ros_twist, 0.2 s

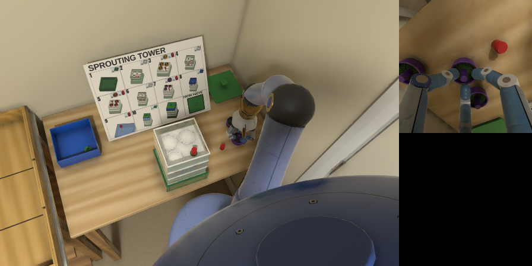R 397 -210 39, 0 0 -100, 88 47 0, 25, tips 0 -21 146, 18 10 146, -18 10 146. Base. Camera -35 242 1047, 42 -27 -86, -41 -91 9

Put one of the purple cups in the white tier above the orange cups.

twist: {linear: {x: 0.001, y: 0.001, z: -0.011}, angular: {x: 0.00, y: 0.00, z: 0.00}}
gripper: {position: 0.025}
thumb: {thumb_x: 0.000, thumb_y: 0.000, thumb_z: 0.000}
index: {index_x: 0.000, index_y: 0.000, index_z: 0.000}
middle: {middle_x: 0.000, middle_y: 0.000, middle_z: 0.000}
cmd_vel: {linear: {x: 0.000, y: 0.000}, angular: {z: 0.00}}
